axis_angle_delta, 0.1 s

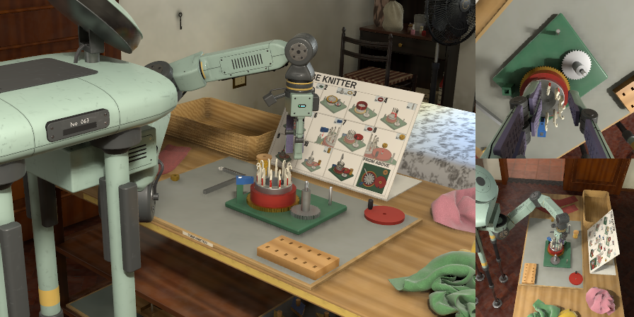R 673 -96 177, -1 0 -100, -65 -76 0, 36. Base. Camera -648 -1124 763, 69 64 -34, 68 -73 1

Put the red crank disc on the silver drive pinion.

position: 3.9 -5.2 -1.9; rotation: -0.16 -0.27 0.95 1.8; gripper: 7.3
base: 0.0 0.0 0.0
